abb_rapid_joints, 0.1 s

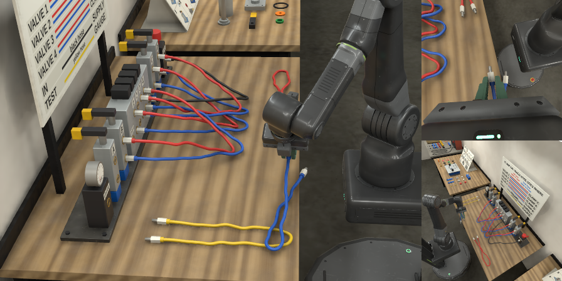R joints -52 22 105 -15 80 155, 330 150 63, -6 -50 -86, -99 12 0, 15. Torso joints 324. Base. Camera 302 1563 1025, 13 -83 -54, -99 -13 -5
MoveAbsJ [-52.1,22.1,105.5,-15.2,79.6,155.3], vmax, fine, tool0;
g_MoveTo 14.8;
Set_torso [323.9];
Set_base [0.0,0.0,0.0];

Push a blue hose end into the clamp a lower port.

MoveAbsJ [-51.8,21.8,105.4,-15.8,79.1,153.7], vmax, fine, tool0;
g_MoveTo 0.2;
